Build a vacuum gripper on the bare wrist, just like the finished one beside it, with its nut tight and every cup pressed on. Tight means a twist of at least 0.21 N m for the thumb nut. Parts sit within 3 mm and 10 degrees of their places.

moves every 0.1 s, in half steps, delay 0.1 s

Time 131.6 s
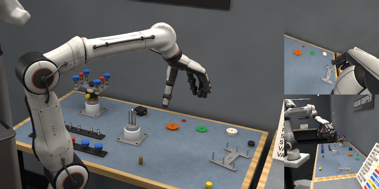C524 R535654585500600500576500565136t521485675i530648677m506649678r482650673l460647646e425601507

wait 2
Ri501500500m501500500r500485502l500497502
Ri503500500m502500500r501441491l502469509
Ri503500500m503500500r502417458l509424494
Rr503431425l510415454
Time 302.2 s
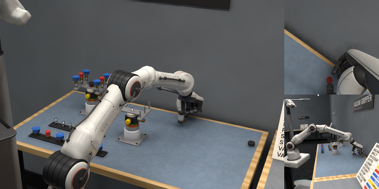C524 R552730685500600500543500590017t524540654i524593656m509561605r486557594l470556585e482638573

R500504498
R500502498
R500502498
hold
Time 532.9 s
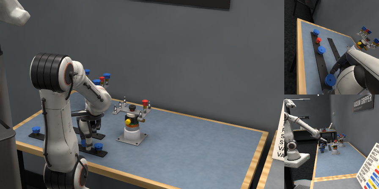C524 R440722617500600500462500592033t521529677i522604678m509562606r486558593l470556585e436600506

hold
hold
R502500500
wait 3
Rt500506500i500494500
Rt500512500i500488500
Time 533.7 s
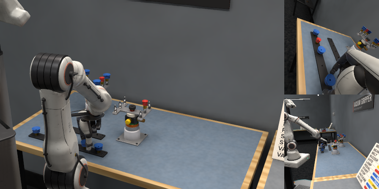C524 R440722617500600500462500592031t522530677i522603678m509562606r486558593l470556585e436600506

Rt500512500i500487500
Rt500501499i500498499
Rt500505499i500494499m500500498r500500499l500500499
Rt500510498i501490498m500499495r500500496l500500496
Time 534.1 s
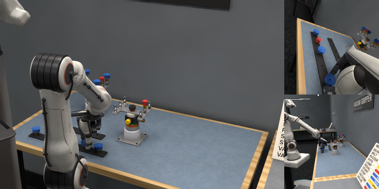C524 R440722617500600500462500592017t522539676i522593678m509562605r486558593l470556585e436600506

Rt501514497i501487497m500499495l501500496
Rm500500495r500500496l501501496
Rt501512497i501488497m500500495r500500496l501501496
Rr500501496
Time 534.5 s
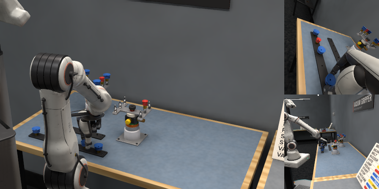C524 R440722617500600500462500592013t521542676i521591678m509562598r486558588l471557579e436600506

Ri502488497m500500496r500501496l500501497
Rm500500496r500501496l500501497
hold
Rm500500496r500501496l500501497
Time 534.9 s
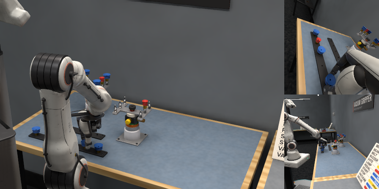C524 R440722617500600500462500592013t521542676i522591678m509562594r486559583l470558575e436600506

hold
Rm500501497r499502498l499501498
hold
R502496498m500502498r499502499
R502490500
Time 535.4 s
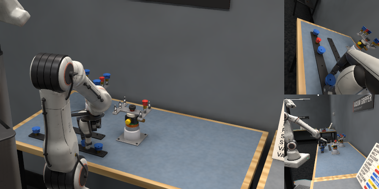C524 R440722617500600500462500592014t521542676i522591678m509563590r485560580l469559573e436600506

R502484500
R502476498
R502472498
R502472498
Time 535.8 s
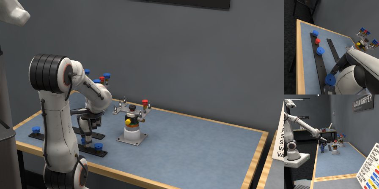C524 R440719617500600500462500592014t521542676i522591678m509564589r485561580l469559572e435601504

R506464501
R513444506
R523424512
R529410515
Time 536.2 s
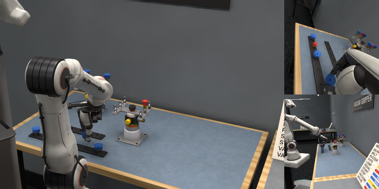C524 R441711618500600500462500592014t521542676i522591678m509564589r485561580l469559572e434601499

R534404516
R534404516
R533406514
R535406512
